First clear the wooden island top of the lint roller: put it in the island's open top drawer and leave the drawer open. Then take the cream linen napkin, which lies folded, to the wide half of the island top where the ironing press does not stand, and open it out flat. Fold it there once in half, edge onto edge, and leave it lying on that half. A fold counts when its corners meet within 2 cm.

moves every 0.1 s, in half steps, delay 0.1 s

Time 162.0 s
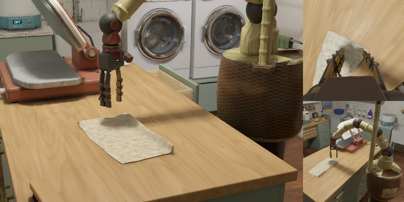C518 R465631653500600499550500587065e540498695

R489496498501420501500
R490500499500420500500
R487498499500420500500
R484498499499422501500
R487500499499422501500
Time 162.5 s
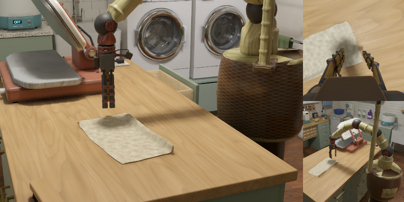C518 R461631652501600500479500598065e538501694

R487502499501420501503
R487502499501420501500
R487502499500420500500
R486504501499420501500
R486504501499420501504
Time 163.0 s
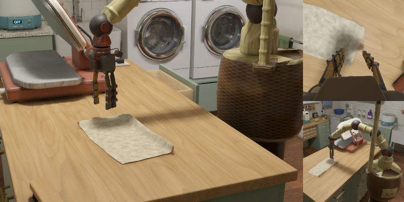C518 R457633651501600500420500560065e535505693

R487506499500420503500
R487504499501422501500
R487502499500426500500
R489504500500432500500
R493504502499448501500
